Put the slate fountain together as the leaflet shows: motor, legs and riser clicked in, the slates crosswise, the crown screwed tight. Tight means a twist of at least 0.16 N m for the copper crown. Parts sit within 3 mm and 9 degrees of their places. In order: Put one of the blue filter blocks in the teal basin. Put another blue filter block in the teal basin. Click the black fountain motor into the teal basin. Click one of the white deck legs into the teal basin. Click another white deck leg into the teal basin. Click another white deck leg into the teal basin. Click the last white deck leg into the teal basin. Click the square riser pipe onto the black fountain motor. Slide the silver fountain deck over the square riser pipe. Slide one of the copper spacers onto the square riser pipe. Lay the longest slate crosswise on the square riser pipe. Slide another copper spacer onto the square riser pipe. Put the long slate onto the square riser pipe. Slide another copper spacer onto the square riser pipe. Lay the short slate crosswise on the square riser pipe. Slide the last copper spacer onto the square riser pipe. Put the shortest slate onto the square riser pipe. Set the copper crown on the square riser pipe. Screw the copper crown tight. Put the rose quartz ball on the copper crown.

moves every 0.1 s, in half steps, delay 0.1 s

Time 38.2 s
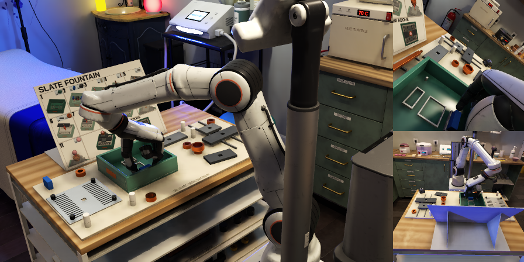C525 R451667552502600501577498563029t521531676i521602678m509561601r486558587l469556579e519577484

R495450497500486500500m500501503l500500503
R478442495500476500500r500500503l500500502
R459450492500468500500r500501502
R447462493500464500500r500501502
R442470490500462500500m500500501r500501502
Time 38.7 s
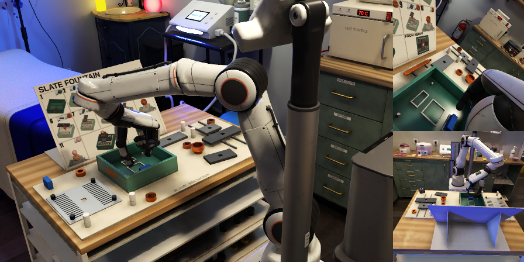C525 R444655551502600501563498578030t521531676i521603678m509562605r486556592l469555584e521576481

R436476489501462503500
R433482490501462503500
R432486492501462503500
R431486493501462503500
R431488493501462503500
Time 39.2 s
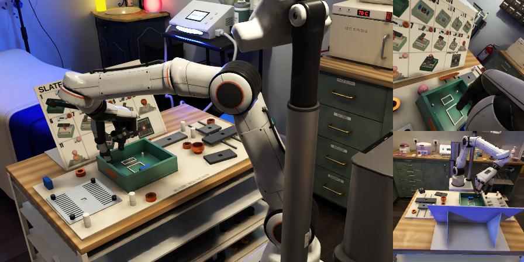C525 R428650549502600502534497594030t521531676i521603678m509561605r486557594l469556584e518577481

R430494491500462504500
R431498489500462504500
R430498491500462504500
R430498491500462504500
R432500492500462504500
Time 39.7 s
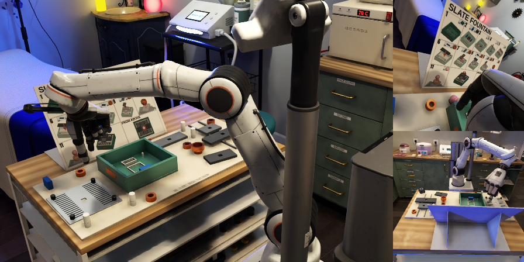C525 R408649546501600502498498600030t521531676i521603678m509561605r486557594l469556584e512580481

R432504492501462503500
R432510492498462504500
R432514492498464504500
R433518494500464504500
R437526494500462504500
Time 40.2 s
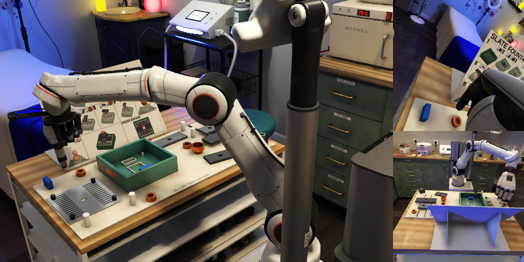C525 R388651544501600502463499593030t521531676i521603678m509561605r486557594l469556584e504585484

R446534495500464504500
R465538498499472506500
R485538499499480506500
R497524501
R502508501498498504500
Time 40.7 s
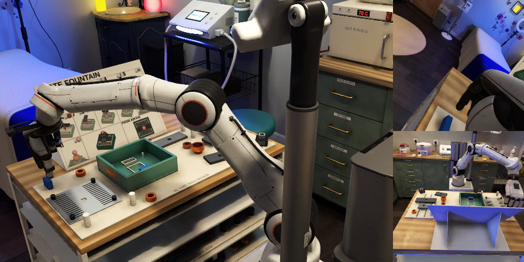C525 R375660542500600502437498578030t521531676i521603678m509561605r486557594l469556584e499589486

hold
hold
R504514500
R505528503
R505534503
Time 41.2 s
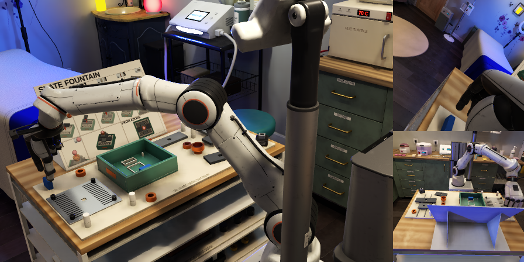C525 R375662542499600502437498577030t521531676i521603678m509561605r486557594l469556584e500588486

R504528502
R503516499
hold
hold
hold
